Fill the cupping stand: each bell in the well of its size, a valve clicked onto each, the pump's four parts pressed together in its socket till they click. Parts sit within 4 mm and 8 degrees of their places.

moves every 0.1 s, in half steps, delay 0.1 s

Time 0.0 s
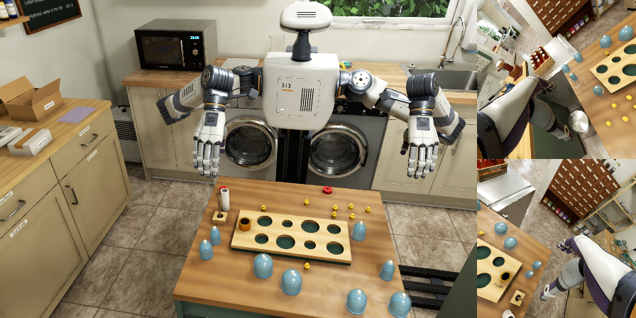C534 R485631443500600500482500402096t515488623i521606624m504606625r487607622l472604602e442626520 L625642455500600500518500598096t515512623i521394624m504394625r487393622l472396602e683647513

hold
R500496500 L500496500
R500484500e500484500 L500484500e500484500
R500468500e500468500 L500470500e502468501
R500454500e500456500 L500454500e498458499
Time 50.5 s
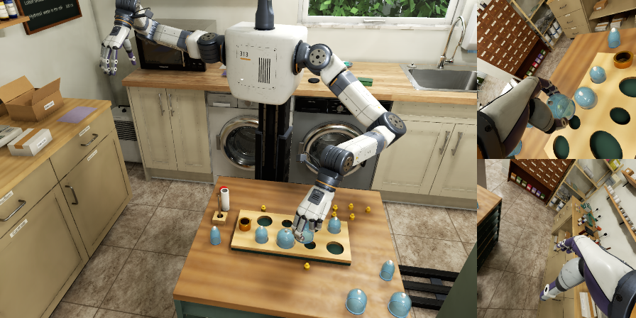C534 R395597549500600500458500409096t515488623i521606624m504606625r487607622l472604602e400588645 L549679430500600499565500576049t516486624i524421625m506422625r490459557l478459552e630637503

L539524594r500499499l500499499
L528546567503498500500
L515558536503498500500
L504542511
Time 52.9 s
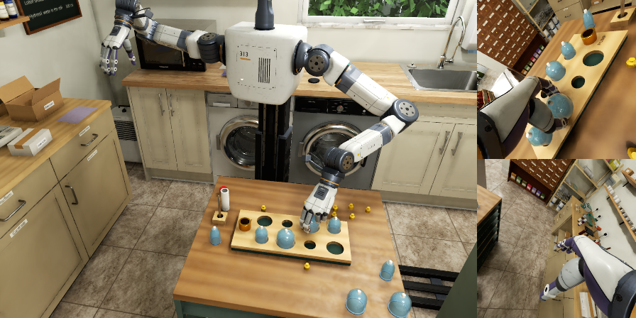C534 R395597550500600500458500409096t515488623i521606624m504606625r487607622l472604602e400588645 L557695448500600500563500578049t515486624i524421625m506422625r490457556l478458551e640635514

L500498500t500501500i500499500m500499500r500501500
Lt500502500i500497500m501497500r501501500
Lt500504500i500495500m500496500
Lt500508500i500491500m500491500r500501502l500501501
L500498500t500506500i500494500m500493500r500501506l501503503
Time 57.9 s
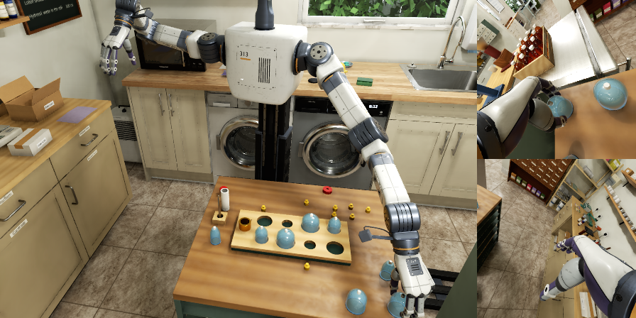C534 R395598549500600500458500409096t515488623i521606624m504606625r487607622l472604602e400588645 L601696378500600500484500599041t515481624i524425625m506425625r490460561l479460555e605637484

L469456553l500500498
L452470577r500499497l500500498e572516554
L443484591
L441490594r500499498l500499498
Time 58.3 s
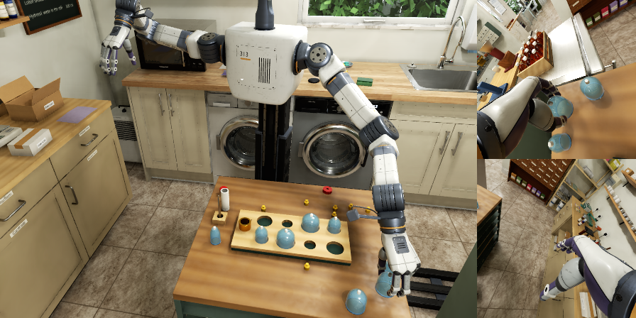C534 R396597550500600500458500409096t515488623i521606624m504606625r487607622l472604602e400588645 L593689392500600499484501599041t515481624i524425625m506425625r490460558l479460553e619640495

L439494592
L440494591
L440494591t502469491r500499499l500499499
L443496588
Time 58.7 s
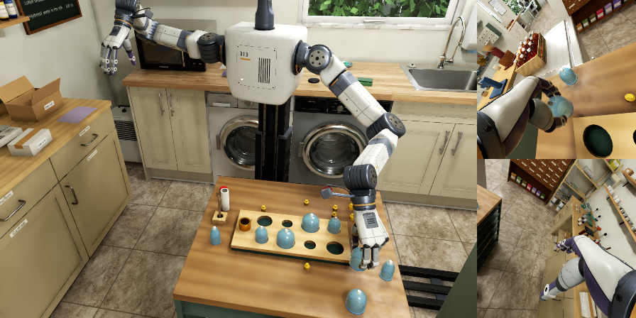C534 R395597550500600500458500409096t515488623i521606624m504606625r487607622l472604602e400588645 L580688411500600499484501599041t515481624i524425625m506425625r490459557l478459551e626642504

L449504577
L462510559r499498499
L478508533
L491504511
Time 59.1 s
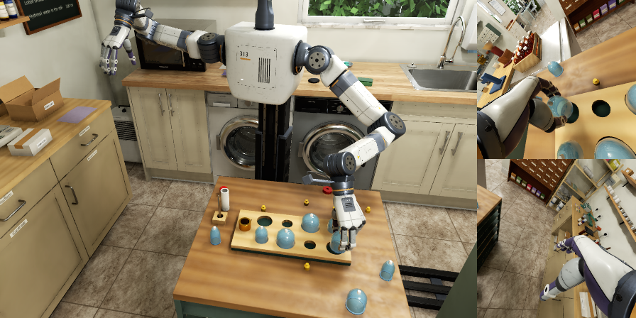C534 R395597550500600500458500409096t515488623i521606624m504606625r487607622l472604602e400588645 L572688424500600499484501599041t515481624i524425625m506425625r490457556l478458551e628644508

hold
hold
hold
L500504503
L499508504
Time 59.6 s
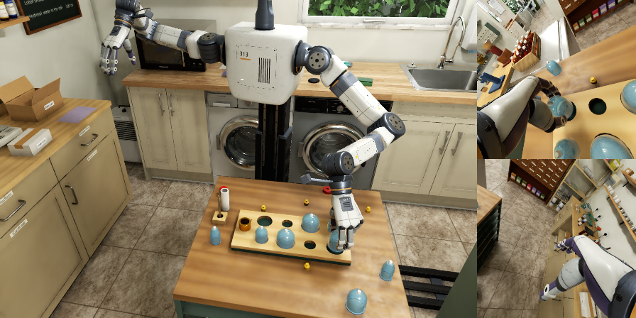C534 R395597550500600500458500409096t515488623i521606624m504606625r487607622l472604602e400588645 L572689424500600499484501599041t515481624i524425625m506425625r490457556l478458551e628644508

L499510504500502500500
L497512503
L499512502
L500512500
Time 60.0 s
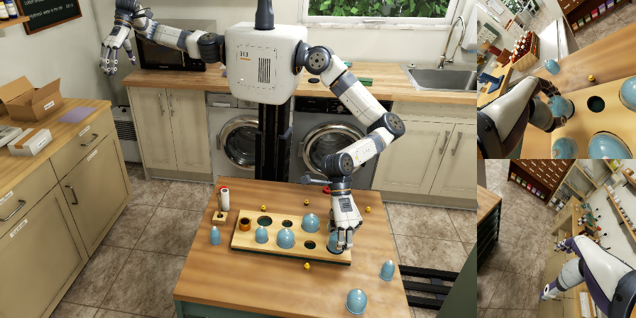C534 R395597550500600500458500409096t515488623i521606624m504606625r487607622l472604602e400588645 L572691425500600500485500599041t515481624i524425625m506425625r490457556l478458551e628645509

L501512498
L500512500
L500512500
L500510500
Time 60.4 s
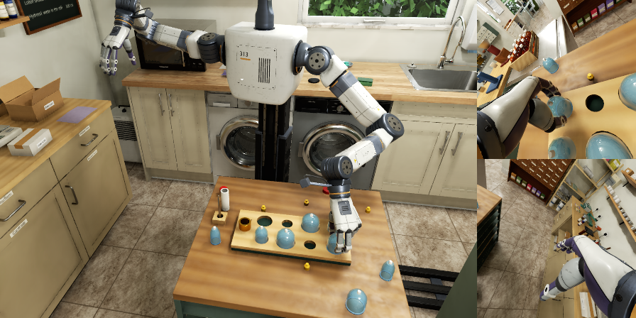C534 R395597550500600500458500409096t515488623i521606624m504606625r487607622l472604602e400588645 L572694425500600500485500599041t515481624i524425625m506425625r490457556l478458551e628646509

L500508500
hold
hold
L500500500t501482496i499510498m500509498
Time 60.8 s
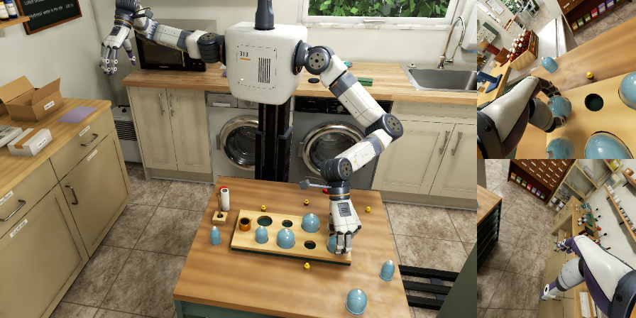C534 R395597550500600500458500409096t515488623i521606624m504606625r487607622l472604602e400588645 L572695425500600500485500599043t515482624i524424625m506425625r490457556l478458551e627646509

Lt500498500i500501500m500501500
Lt500502500i500498500m500498500
Lt500503500i500496500m500496500
Lt500508500i500492500m500492500r500501502l500501501
L500494500t500508500m500492500r500502504l500502504
L505466497t500504500i500497500m501497500r501503505l501503504
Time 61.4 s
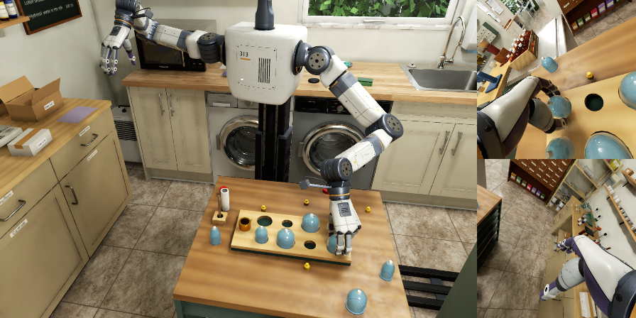C534 R395597550500600500458500409096t515488623i521606624m504606625r487607622l472604602e400588645 L572694425500600500485500599058t515490625i524417625m506417625r490458558l478459552e627646509

L513438490r500501506l501501505
L536434475500498500500t500499500
L559448460t500499500r500500504l501500503e523456485
L577470447501496498500l500500502
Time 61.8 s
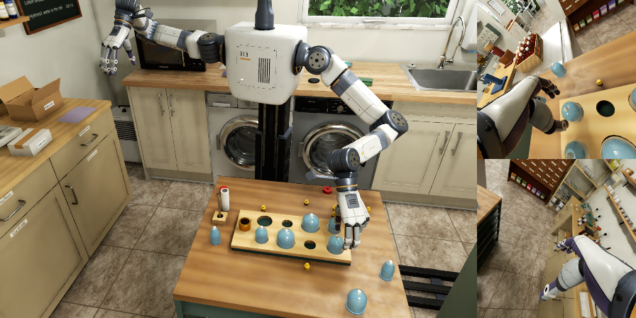C534 R395597550500600500458500409096t515488623i521606624m504606625r487607622l472604602e400588645 L578683421500600500484500599058t515490624i524417625m507417625r490459564l479461558e631640507

L587486439r500500502l500500502
L588500441502498501500
L583504444500498500500r500500501
L570510454
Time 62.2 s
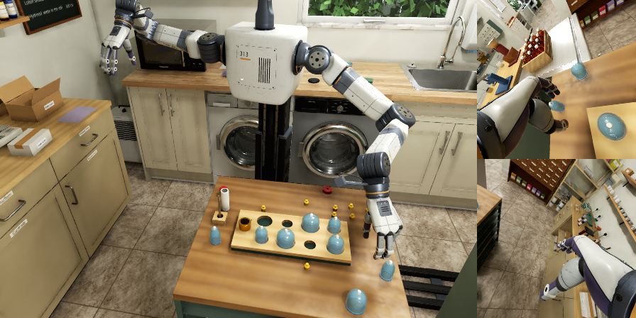C534 R395597550500600500458500409096t515488623i521606624m504606625r487607622l472604602e400588645 L596681408500600501482499598058t515490624i524417625m507417625r490459566l478461559e633635505

L552518465500498500500
L528514482
L508506494
L500502500
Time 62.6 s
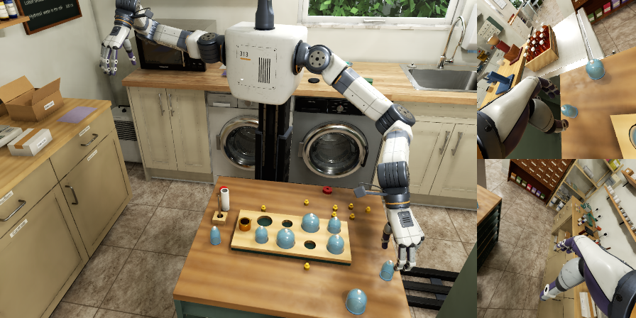C534 R395597550500600500458500409096t515488623i521606624m504606625r487607622l472604602e400588645 L603684403499600501481499598058t515490624i524417625m507417625r490460566l478461559e632635504

hold
L500506500t500495500i500505500m500505500
L500530500498500499500
L500556500t500495500i500505500m500505500
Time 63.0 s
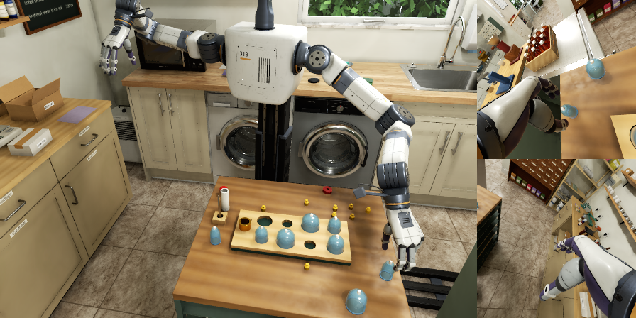C534 R395597550500600500458500409096t515488623i521606624m504606625r487607622l472604602e400588645 L603686403500600500481500598051t515486624i524420625m507421625r490460566l478461559e632636504

L499566502t500499500i500501500m500501500
L500554500t501492499i499504499m500504499r500500499l501500499
L500532500t500498500i500502500m500501500r500501500l501500500
L500512500t501491499i499505500m500505500r500500499l500500499
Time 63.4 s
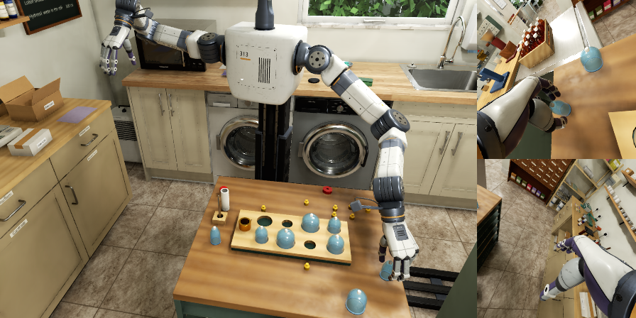C534 R395597550500600500458500409096t515488623i521606624m504606625r487607622l472604602e400588645 L603697403500600500481500598041t515481624i524424625m506425625r490460566l479461559e629640505

Lt500502501i500499501m500499501r500500501l500500501
Lt500502500i500499500
L500500500t499496500i500506500m500506500
Lt500488500i500512500m500512500
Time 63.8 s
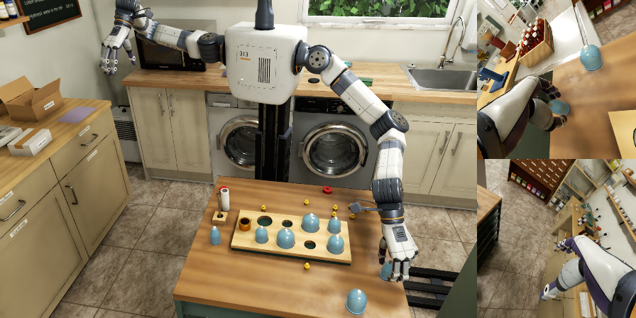C534 R395597550500600500458500409096t515488623i521606624m504606625r487607622l472604602e400588645 L603697403500600500481500598040t515480624i523426625m507426626r490460566l479461560e629640505

L501502498i500512500m500512500
Lt500498500i500502500m500500499
Lt501489496i499503498m499504497r500500498l500500498
Lt502476492i499508497m499509495r500500497
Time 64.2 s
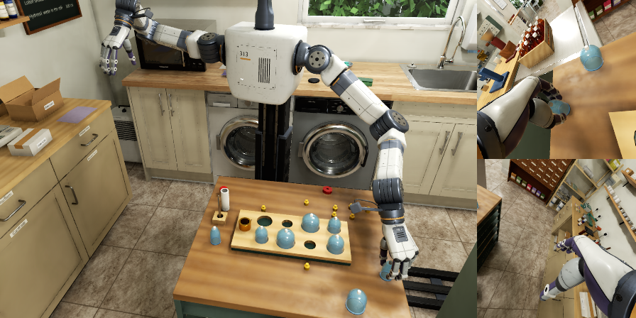C534 R395597550500600500458500409096t515488623i521606624m504606625r487607622l472604602e400588645 L603697403500600500481500598028t515475625i524432626m506431625r490460566l479461560e629640505

L500502500t503470488i498514495m499514494r500500497l501500497
Lt502473490r500500497
L499496502t502472490i498516495m500516494r500500497l501499497
L496472502r500500497
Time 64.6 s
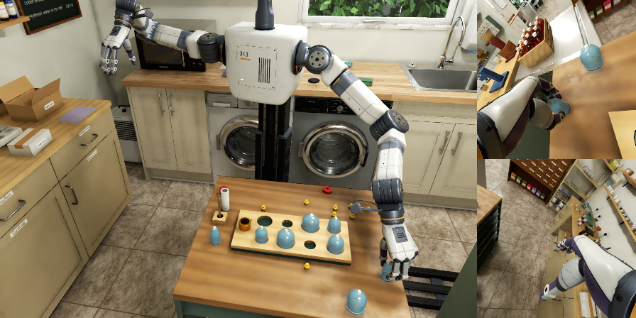C534 R395597550500600500458500409096t515488623i521606624m504606625r487607622l472604602e400588645 L603697403500600500481500598025t516473624i524433625m505432625r490460562l479461556e629640505

L488446505r500500497l500500498
L465434518m500515495r500500497l500500498
L439438530
L421450539r500499498l500499498e501494496
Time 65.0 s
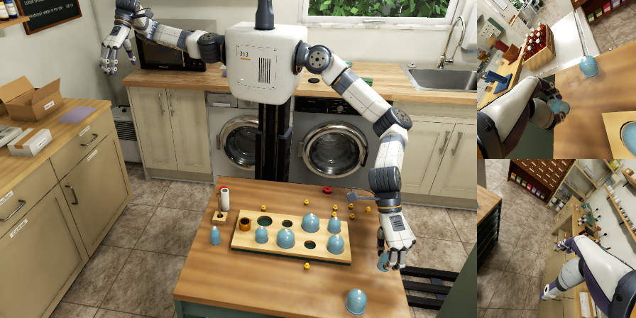C534 R396597550500600500458500409096t515488623i521606624m504606625r487607622l472604602e400588645 L596686407500600500481500598025t515473624i524433625m506432625r490460559l479460553e631638505

L414462541500500500500
L412466541
L410468543r499499499l500499499
L412468541
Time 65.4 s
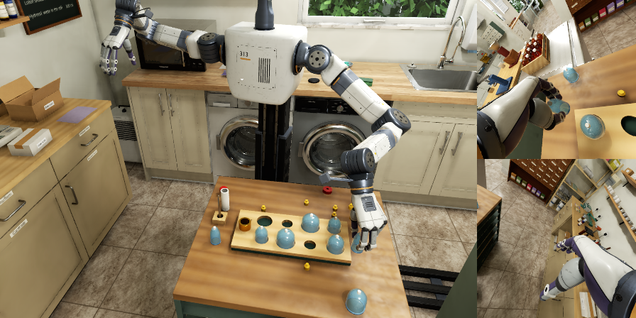C534 R395597550500600500458500409096t515488623i521606624m504606625r487607622l472604602e400588645 L578678416500600499481501598025t515473624i524433625m506432625r490459557l479459552e628639503

L410470543
L410478543r500499499
L413492542
L432530532
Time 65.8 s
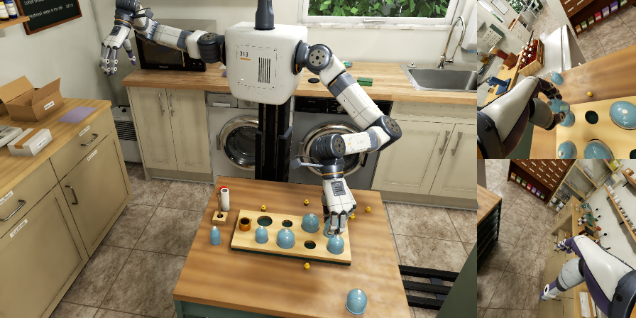C534 R395597550500600500458500409096t515488623i521606624m504606625r487607622l472604602e400588645 L560673425500600499481501598025t515473624i524433625m506432625r490458556l478458551e619645499

L451566522
L477580512e487524515
L493568505
L503540500
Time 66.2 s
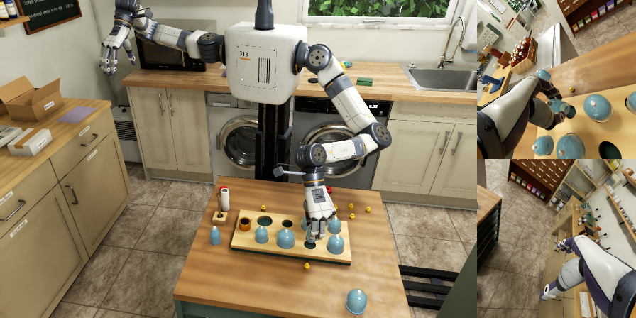C534 R395597550500600500458500409096t515488623i521606624m504606625r487607622l472604602e400588645 L553687428500600500481500598025t515473624i524433625m506432625r490458556l478458551e615650502

L500516500
hold
hold
hold
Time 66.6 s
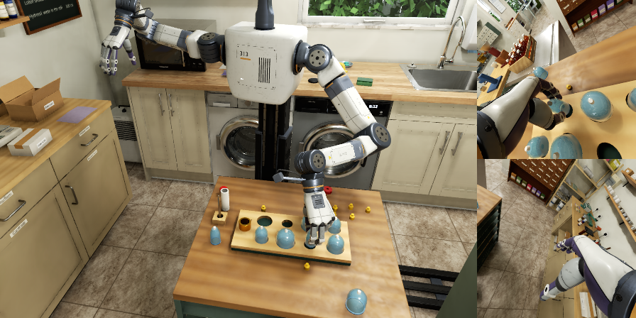C534 R395598550500600500458500409096t515488623i521606624m504606625r487607622l472604602e400588645 L553689428500600500481500598025t515473624i524433625m506432625r490458556l478458551e615651502

hold
hold
L501498498
hold
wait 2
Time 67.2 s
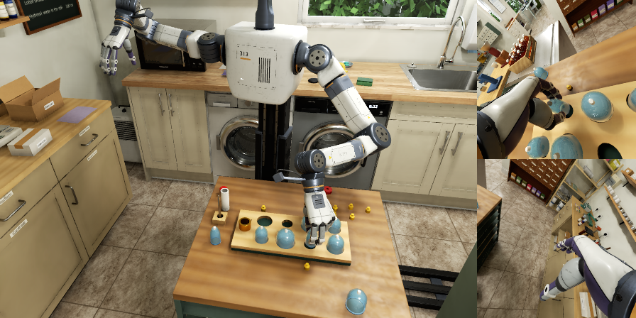C534 R395597550500600500458500409096t515488623i521606624m504606625r487607622l472604602e400588645 L553689427500600500481500598025t515473624i524433625m506432625r490458556l478458551e615651502

L500502503
L499506504
L498510506
L496510505
L499512502
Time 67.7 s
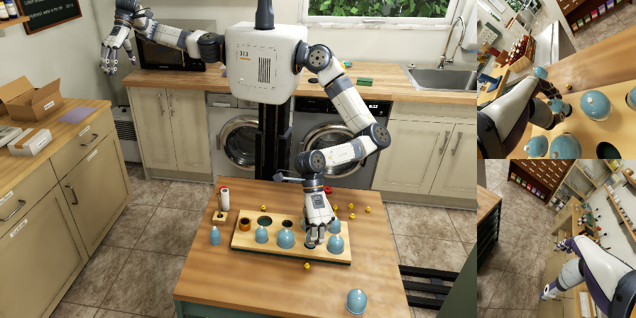C534 R395597550500600500458500409096t515488623i521606624m504606625r487607622l472604602e400588645 L553690428500600500481500598025t515473624i524433625m506432625r490458556l478458551e615651503

L500512500
L502512501
L500512500
L500512500
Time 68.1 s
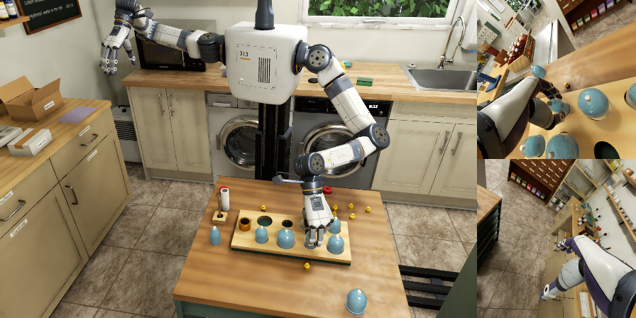C534 R395597550500600500458500409096t515488623i521606624m504606625r487607622l472604602e400588645 L553693429500600500481500598025t515473624i524433625m506432625r490458556l478458551e615652503

L500512500
L500510500
hold
hold
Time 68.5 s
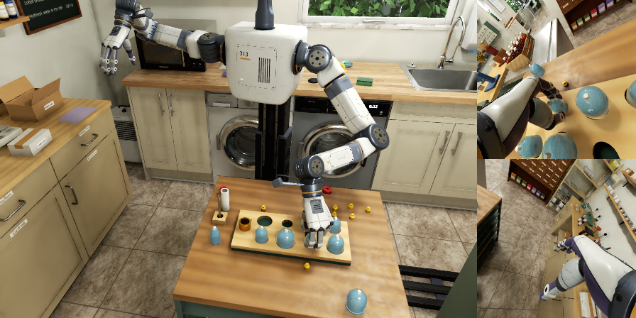C534 R395597550500600500458500409096t515488623i521606624m504606625r487607622l472604602e400588645 L553695428500600500481500598025t515473624i524433625m506432625r490458556l478458551e615653504

Lt500484495i498508498m500509497
L500500500t500498500i500501500m500501500
Lt500502500i500498500m500498500
Lt500503500i500496500m500496500
Lt500509500i500491500m500491500r500501502l500501501
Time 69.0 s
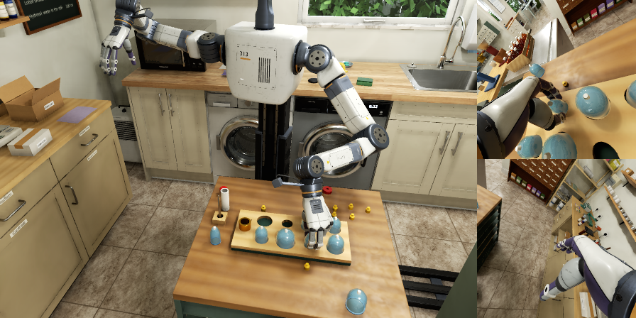C534 R395597550500600500458500409096t515488623i521606624m504606625r487607622l472604602e400588645 L553694428500600500481500598029t515476624i524432625m506431625r490458556l478458551e615653504

L501494498t500518500i500482500m500483500r500500504
L503468497t500514500i500487500m500488500r500501503l500502505
L504440493500502500500t500507500r500501506l500501504
L512426473500504500500
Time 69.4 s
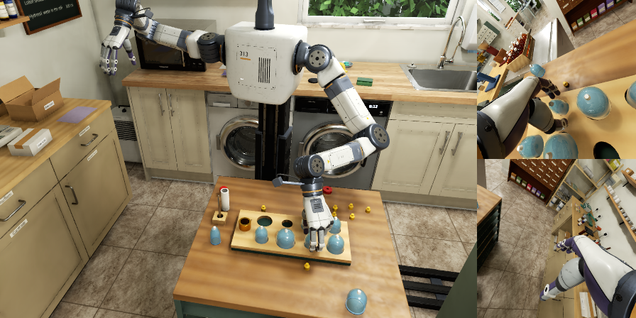C534 R395597550500600500458500409096t515488623i521606624m504606625r487607622l472604602e400588645 L553690428500600500481500598060t515491624i524416625m506416625r490459560l478460555e615651502

L522430451500506500500i499500500r500501505l501500502
L533452429500508500500r500500502
L539478415500510500500r500500502l500500502
L541494409500510500500l500500502
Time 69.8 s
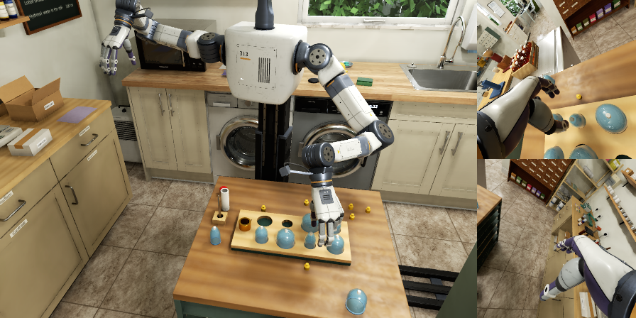C534 R395597550500600500458500409096t515488623i521606624m504606625r487607622l472604602e400588645 L558678417500600500486500599061t515491624i524415625m506415625r490460565l479460557e615645496

L542496408500510500500
L542498408500510500500
L541500409499510502500
L541506409497510500500
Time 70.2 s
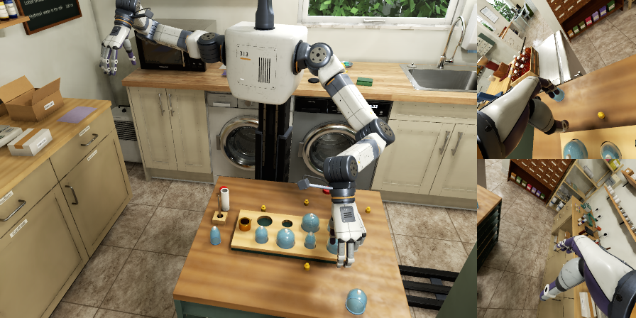C534 R395597550500600500458500409096t515488623i521606624m504606625r487607622l472604602e400588645 L567678398500600501494499600061t515491624i523415625m506415625r490460566l478460559e610640490

L540512414497508500500
L529526433498506499500
L520536457498504499500
L508528481
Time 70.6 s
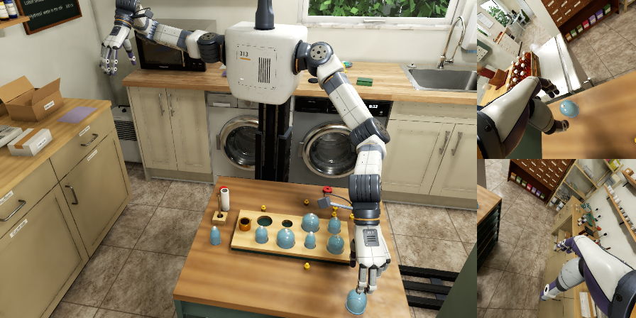C534 R395597549500600500458500409096t515488623i521606624m504606625r487607622l472604602e400588645 L574681382500600501499499600061t515491624i523415625m506415625r490460566l478460559e602637483

L502512494
hold
hold
L500500500
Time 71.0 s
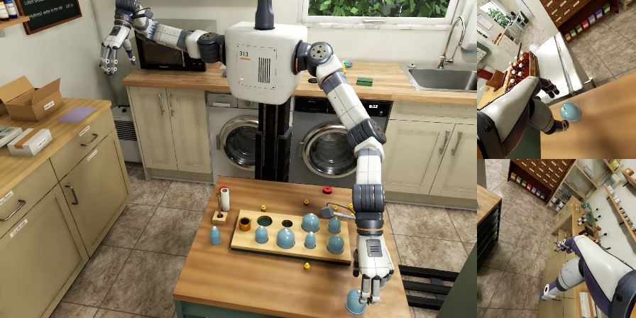C534 R395597550500600500458500409096t515488623i521606624m504606625r487607622l472604602e400588645 L575684380500600500500500600061t515491624i523415625m506415625r490460566l478460559e602637483

hold
L500516500
L500544500
L500564500
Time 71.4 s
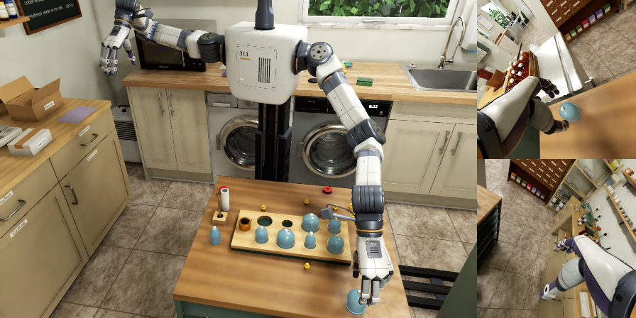C534 R395597550500600500458500409096t515488623i521606624m504606625r487607622l472604602e400588645 L575688380500600500500500600061t515491624i523415625m506415625r490460566l478460559e601638483

L500564500
L500546500
L500522500
hold
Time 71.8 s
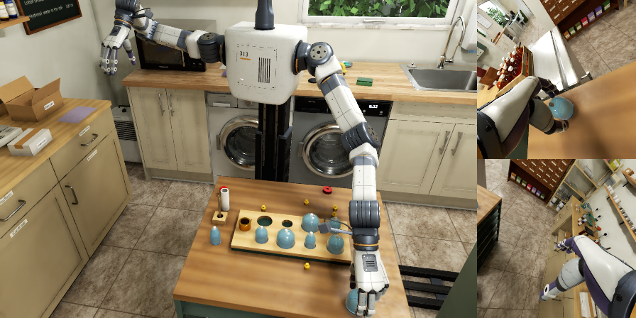C534 R395597549500600500458500409096t515488623i521606624m504606625r487607622l472604602e400588645 L575697380500600500500500600061t515491624i523415625m506415625r490460566l478460559e598641484

hold
hold
L500500500502500501500t500488500i500512500m500512500
L500502500
